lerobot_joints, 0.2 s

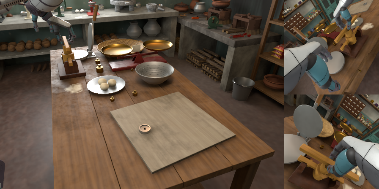R joints -42 143 59 113 65 -85 122, 726 -170 979, 0 0 -100, 73 -69 0, 17, tips 22 40 153, 30 77 154, 6 77 154. L joints 97 36 -60 83 91 -73 -32, 825 98 1002, 0 0 -100, -31 95 0, 90, tips 21 -3 153, 30 -113 155, 6 -113 155. Torso joints 440. Base. Camera -286 -1153 1397, 78 35 -52, 41 -91 0
{"right_j1.pos": -42.0, "right_j2.pos": 142.7, "right_j3.pos": 58.7, "right_j4.pos": 113.3, "right_j5.pos": 65.0, "right_j6.pos": -84.6, "right_j7.pos": 121.6, "right_grip.pos": 14, "right_thumb_x.pos": 21.5, "right_thumb_y.pos": 40.1, "right_thumb_z.pos": 153.0, "right_index_x.pos": 29.7, "right_index_y.pos": 77.0, "right_index_z.pos": 154.0, "right_middle_x.pos": 6.3, "right_middle_y.pos": 77.5, "right_middle_z.pos": 153.6, "left_j1.pos": 97.3, "left_j2.pos": 36.0, "left_j3.pos": -60.5, "left_j4.pos": 83.0, "left_j5.pos": 90.8, "left_j6.pos": -72.8, "left_j7.pos": -31.8, "left_grip.pos": 75, "left_thumb_x.pos": 21.1, "left_thumb_y.pos": -2.8, "left_thumb_z.pos": 153.3, "left_index_x.pos": 30.2, "left_index_y.pos": -112.9, "left_index_z.pos": 154.8, "left_middle_x.pos": 6.0, "left_middle_y.pos": -112.8, "left_middle_z.pos": 154.5, "t1.pos": 440.1, "forward.pos": 0.0, "left.pos": 0.0, "turn_left.pos": 0.0}

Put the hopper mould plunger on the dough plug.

{"right_j1.pos": -42.2, "right_j2.pos": 142.7, "right_j3.pos": 58.6, "right_j4.pos": 113.3, "right_j5.pos": 64.7, "right_j6.pos": -84.4, "right_j7.pos": 121.7, "right_grip.pos": 2, "right_thumb_x.pos": 23.5, "right_thumb_y.pos": 56.8, "right_thumb_z.pos": 147.4, "right_index_x.pos": 29.0, "right_index_y.pos": 65.9, "right_index_z.pos": 151.3, "right_middle_x.pos": 6.5, "right_middle_y.pos": 71.5, "right_middle_z.pos": 151.1, "left_j1.pos": 97.3, "left_j2.pos": 36.1, "left_j3.pos": -60.5, "left_j4.pos": 83.0, "left_j5.pos": 90.8, "left_j6.pos": -72.8, "left_j7.pos": -31.8, "left_grip.pos": 76, "left_thumb_x.pos": 21.1, "left_thumb_y.pos": -2.8, "left_thumb_z.pos": 153.3, "left_index_x.pos": 30.2, "left_index_y.pos": -112.7, "left_index_z.pos": 154.8, "left_middle_x.pos": 6.1, "left_middle_y.pos": -113.3, "left_middle_z.pos": 154.5, "t1.pos": 440.1, "forward.pos": 0.0, "left.pos": 0.0, "turn_left.pos": 0.0}
